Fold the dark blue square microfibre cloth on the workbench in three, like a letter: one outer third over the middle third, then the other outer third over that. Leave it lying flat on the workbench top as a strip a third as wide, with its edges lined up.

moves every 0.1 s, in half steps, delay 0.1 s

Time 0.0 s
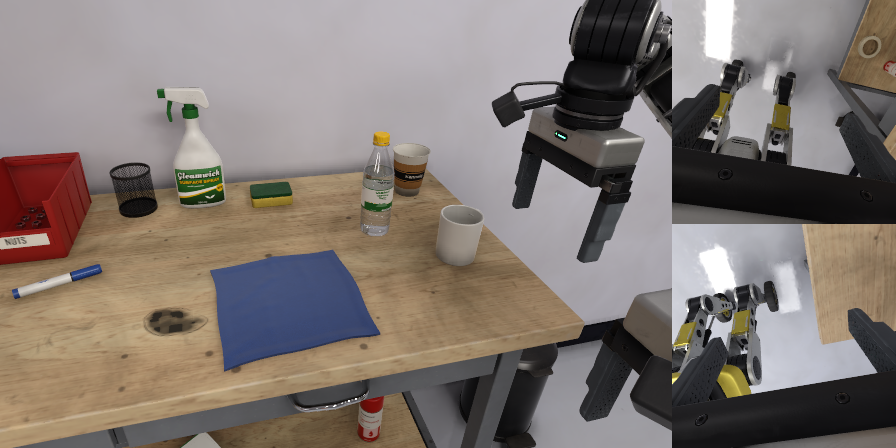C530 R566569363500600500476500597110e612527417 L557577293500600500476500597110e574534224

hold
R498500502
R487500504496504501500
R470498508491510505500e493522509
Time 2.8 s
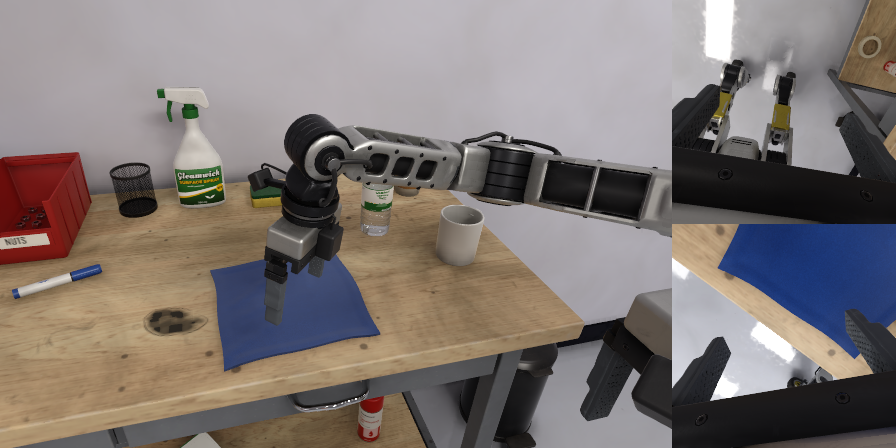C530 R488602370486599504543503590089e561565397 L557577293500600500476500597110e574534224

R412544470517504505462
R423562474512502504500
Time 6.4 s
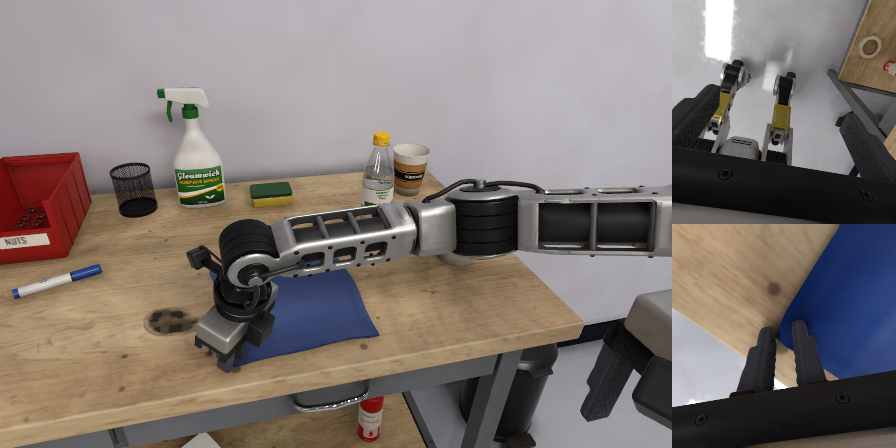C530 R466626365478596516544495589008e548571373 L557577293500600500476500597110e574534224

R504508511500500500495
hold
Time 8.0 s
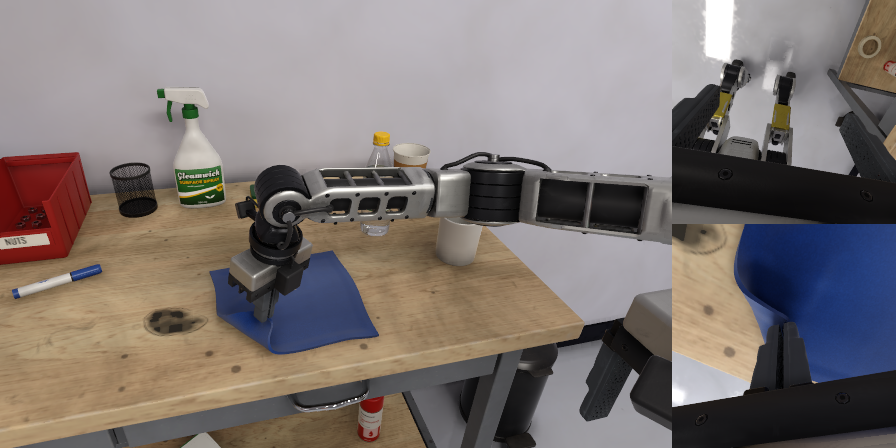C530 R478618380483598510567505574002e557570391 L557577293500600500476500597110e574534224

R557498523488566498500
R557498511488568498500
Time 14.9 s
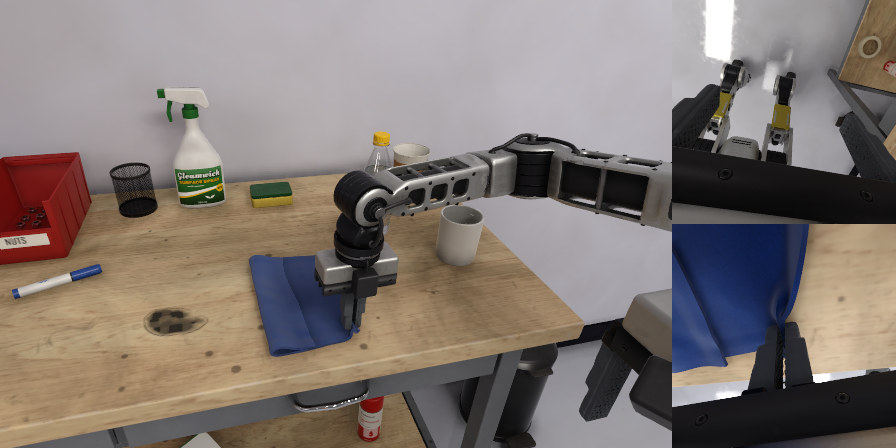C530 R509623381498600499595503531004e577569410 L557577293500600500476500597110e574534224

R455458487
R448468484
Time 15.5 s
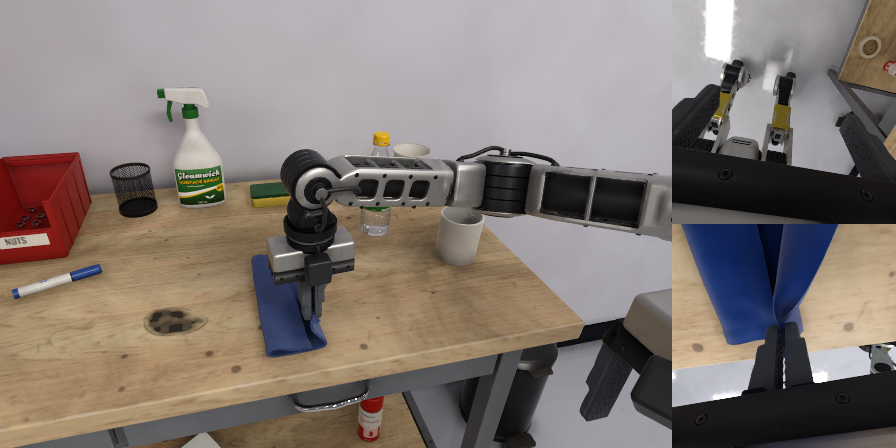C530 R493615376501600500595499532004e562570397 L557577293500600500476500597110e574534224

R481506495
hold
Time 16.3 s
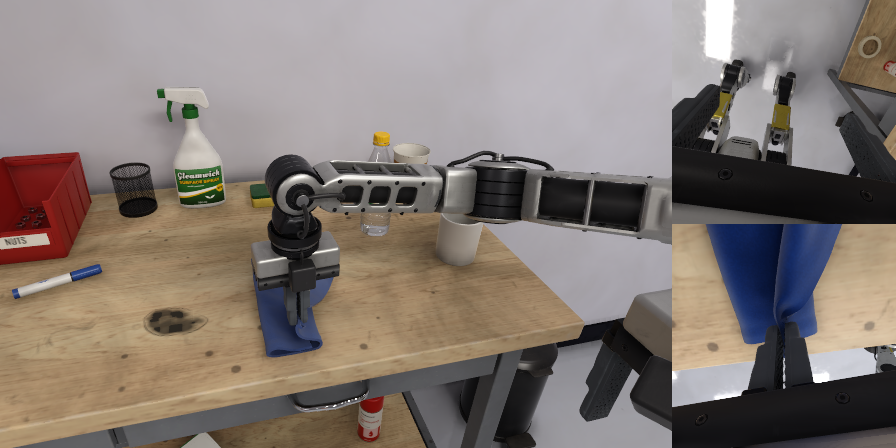C530 R489616375500600500595500532004e558571393 L557577293500600500476500597110e574534224

R481520495498508498500
R483526493500506500500
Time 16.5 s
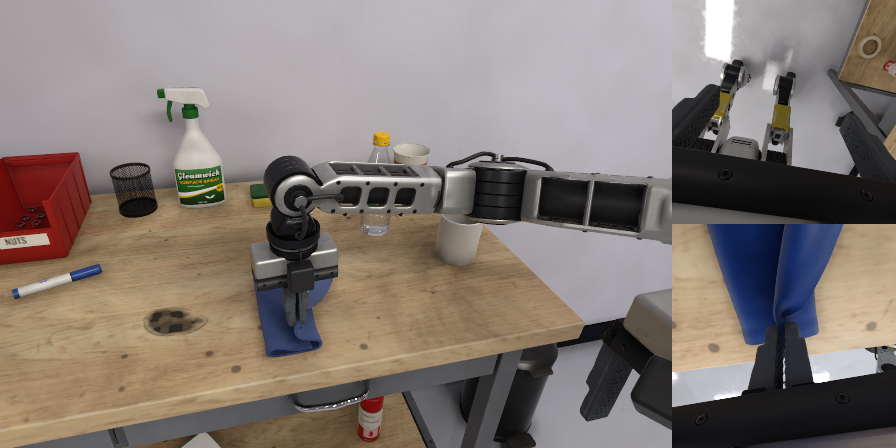C530 R488617374500600500595500530004e558571391 L557577293500600500476500597110e574534224

R490526498
R496518499500502500500
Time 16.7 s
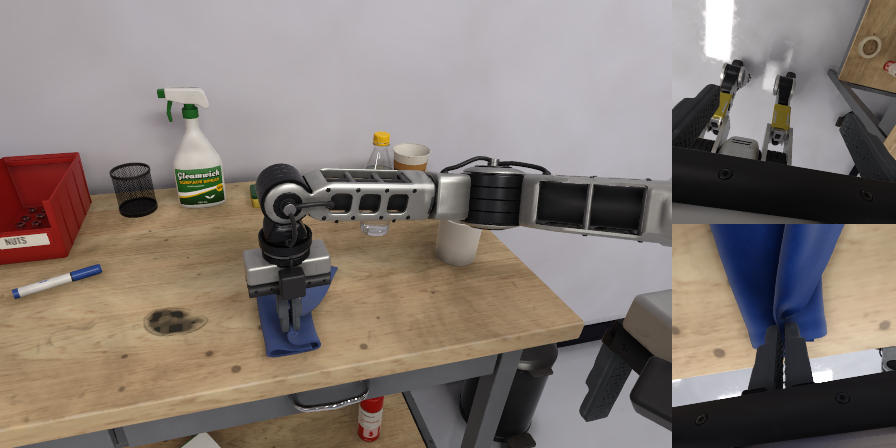C530 R486619374501600500596499528004e556571389 L557577293500600500476500597110e574534224

hold
hold
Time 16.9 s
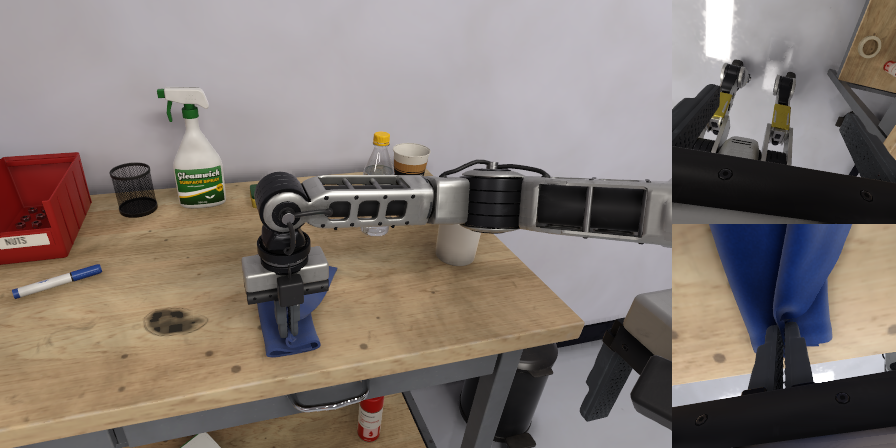C530 R486622374501600500596499528004e556572388 L557577293500600500476500597110e574534224

hold
R500500500500500500510
hold
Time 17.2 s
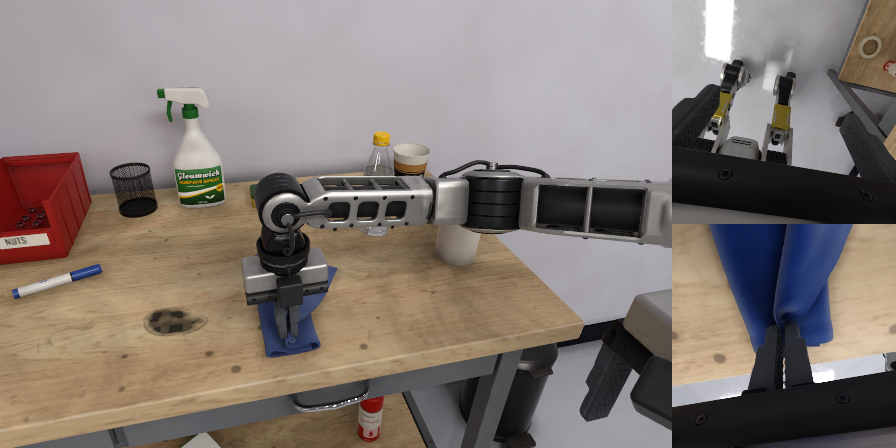C530 R486622374501600500596500528004e556572388 L557577293500600500476500597110e574534224

hold
hold
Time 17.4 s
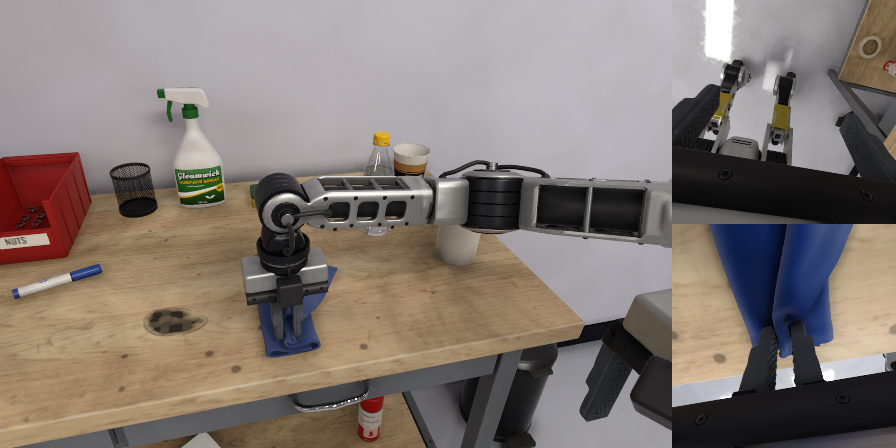C530 R486622373501600500596500528014e556572388 L557577293500600500476500597110e574534224

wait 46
R500498500500500500522
R500492500
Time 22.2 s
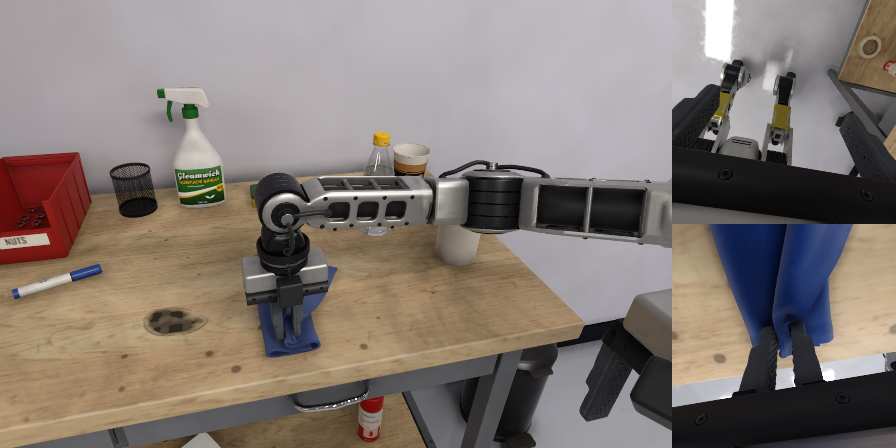C530 R486622373501600500596499528014e556572388 L557577293500600500476500597110e574534224

R503480509500498500500
R510464526500494502500
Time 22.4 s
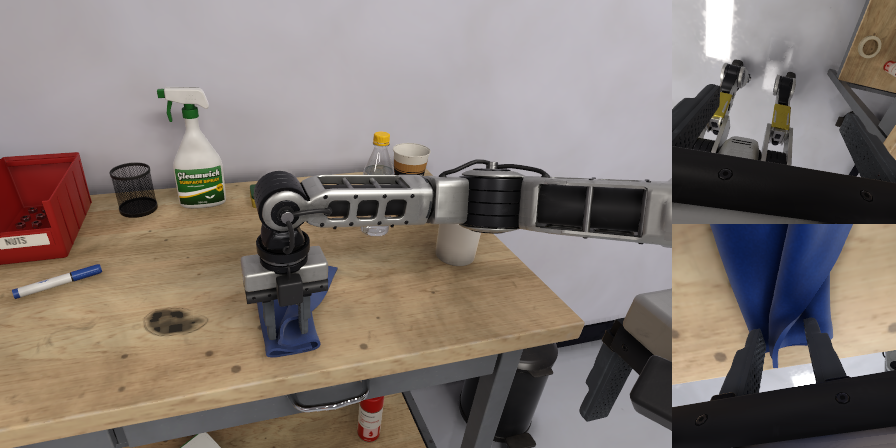C530 R486620374501600500596499528036e556572388 L557577293500600500476500597110e574534224

R519460549500490502500
R526468571499486504500
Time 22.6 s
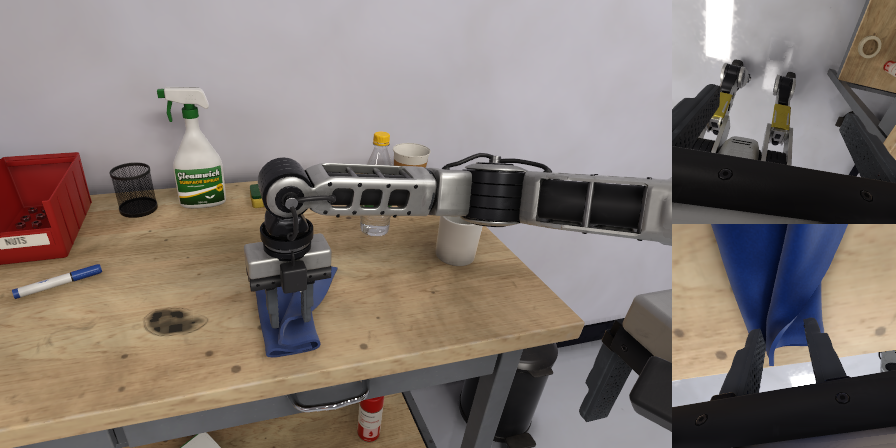C530 R487616377500600500595500530036e557570390 L557577293500600500476500597110e574534224

R530484583497482504500
R533496590497480504500
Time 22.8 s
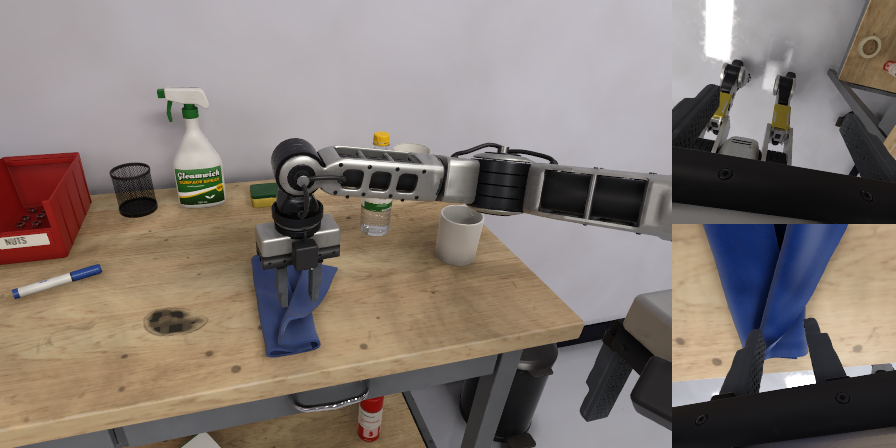C530 R490613385498600499593502536036e560569395 L557577293500600500476500597110e574534224

R533502590500482502500
R533504590500482502500
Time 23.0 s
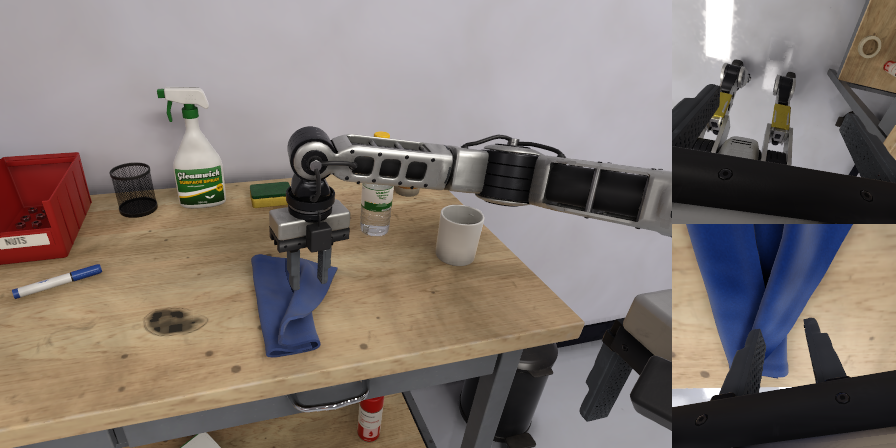C530 R493613395497600498590503543036e565568401 L557577293500600500476500597110e574534224

R531514590499484504500
R529526585499488504500
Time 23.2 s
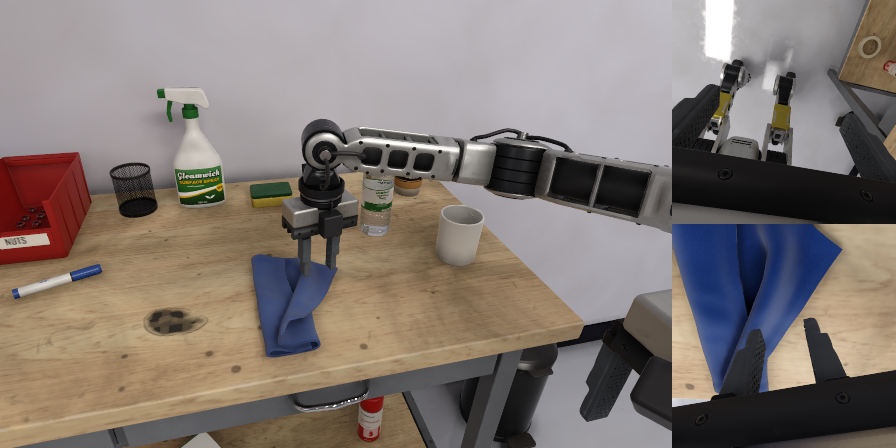C530 R497614405496600498587504548036e569567405 L557577293500600500476500597110e574534224

R527534575500492502500
R519536558
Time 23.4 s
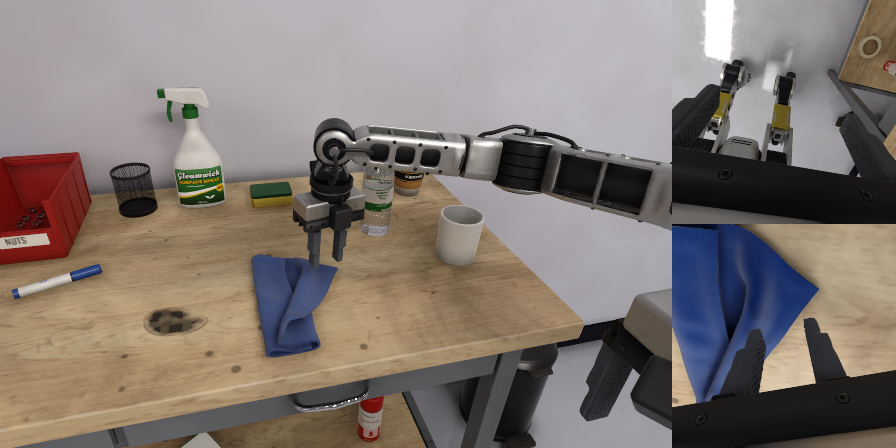C530 R500617414495600497585506552036e574566408 L557577293500600500476500597110e574534224

R513528536
hold
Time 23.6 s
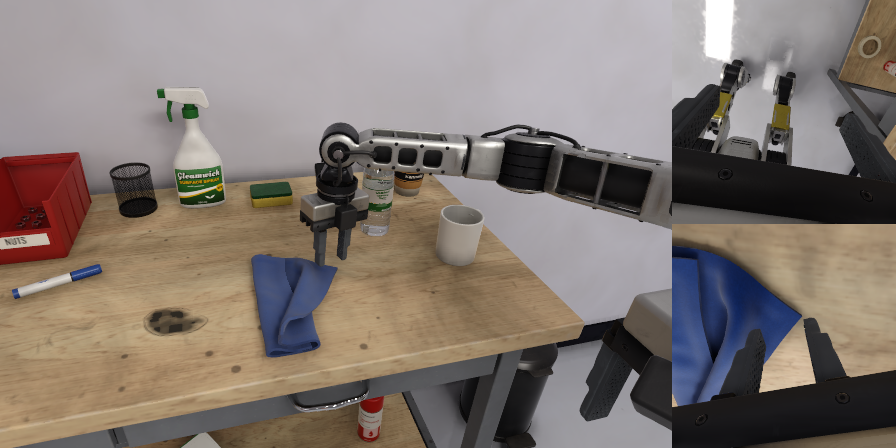C530 R502621419495600497585506553036e576567410 L557577293500600500476500597110e574534224

R502502502
hold
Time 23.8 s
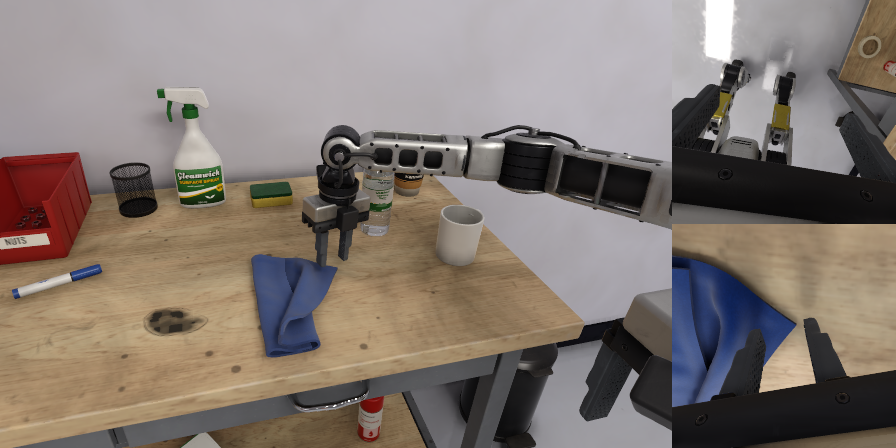C530 R502622420495600497585506553036e576567410 L557577293500600500476500597110e574534224

hold
R502508500500506498500
R504518501500516498500
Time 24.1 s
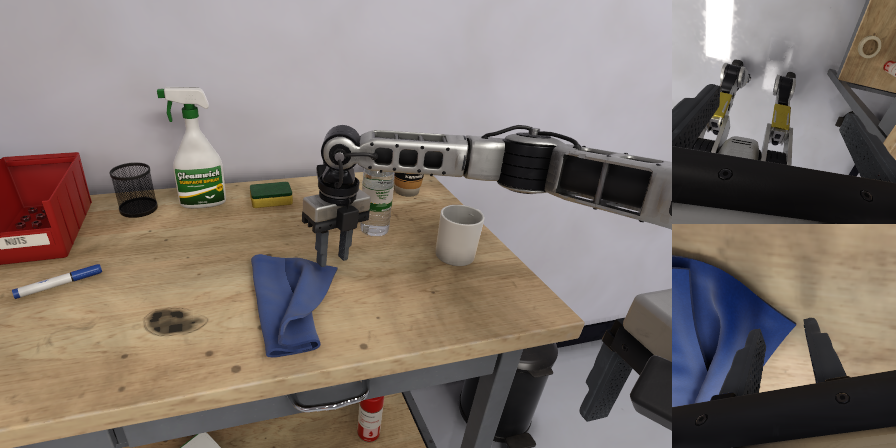C530 R502622420495600497585506553036e576567410 L557577293500600500476500597110e574534224

R504520501500518500500
R502512502500510500500
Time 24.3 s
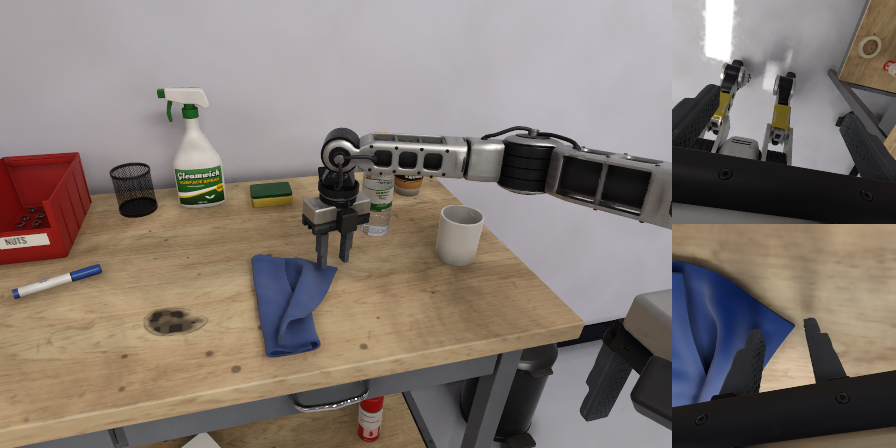C530 R503623420496600498588505548036e576567410 L557577293500600500476500597110e574534224

R498504500
R494502497
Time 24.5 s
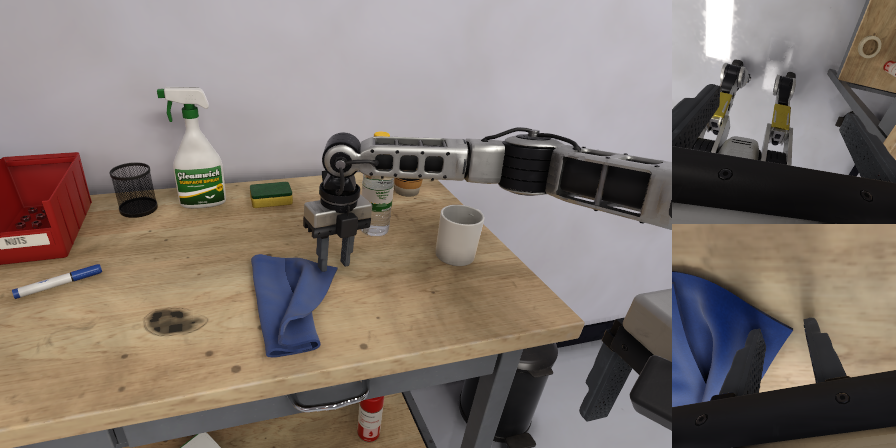C530 R503625421496600498590505544036e576568410 L557577293500600500476500597110e574534224

R492502497500500500491
R490502496
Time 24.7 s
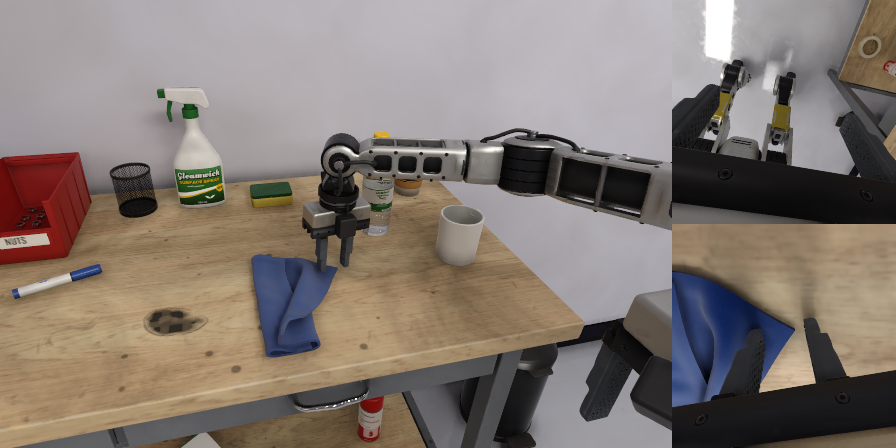C530 R502625420496600498590505544036e576568410 L557577293500600500476500597110e574534224

R491500495500500500491
R491500495
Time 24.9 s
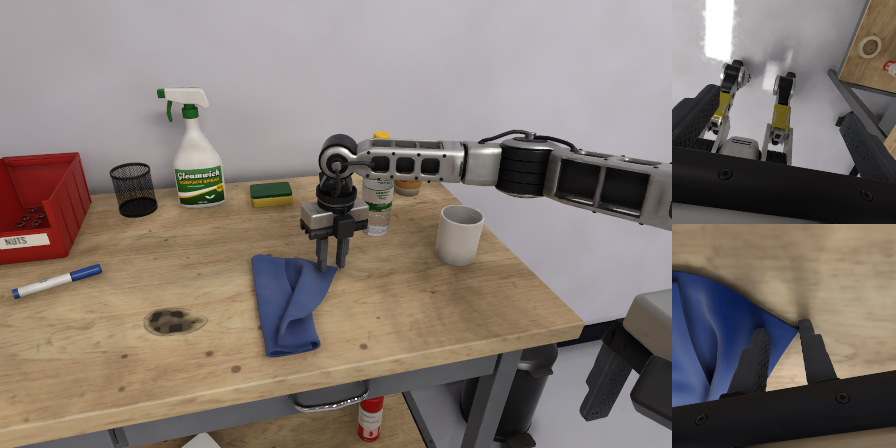C530 R501625420496600498590505544027e575568409 L557577293500600500476500597110e574534224

R491500495500500500491
R490500496
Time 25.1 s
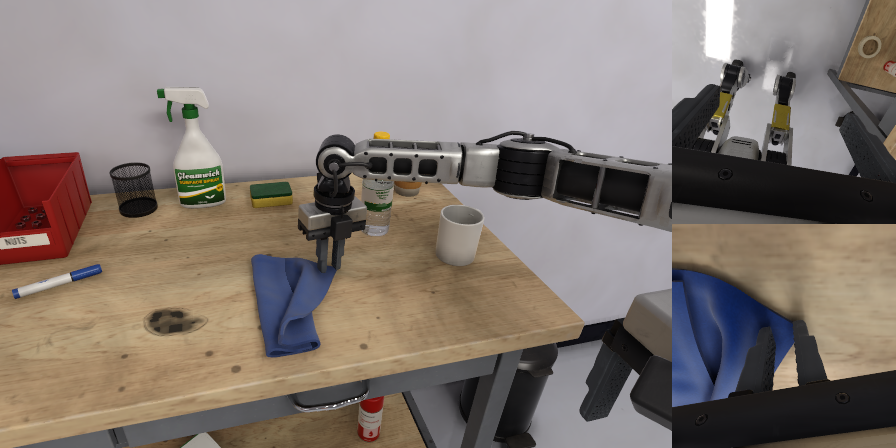C530 R500625419496600498590505544018e574568408 L557577293500600500476500597110e574534224

R492500497500500500492
hold
